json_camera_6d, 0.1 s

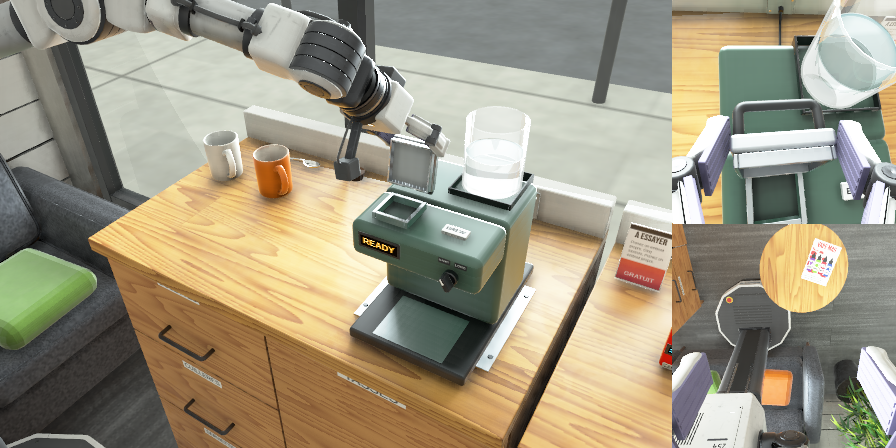R -525 -20 191, 6 81 59, -56 52 -65, 96. L 112 -115 824, 56 31 77, 74 24 -63, 72. Camera 710, -6 -81 -59
{"right": {"position": [-0.525, -0.020, 0.191], "rotation": [0.825, 0.290, -0.485, -0.561, 0.515, -0.647], "gripper": 0.096}, "left": {"position": [0.112, -0.115, 0.824], "rotation": [0.382, -0.919, 0.094, 0.739, 0.243, -0.629], "gripper": 0.072}}

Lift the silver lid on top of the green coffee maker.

{"right": {"position": [-0.524, -0.021, 0.192], "rotation": [0.825, 0.289, -0.486, -0.562, 0.513, -0.648], "gripper": 0.096}, "left": {"position": [0.115, -0.116, 0.828], "rotation": [0.378, -0.921, 0.091, 0.737, 0.240, -0.632], "gripper": 0.068}}
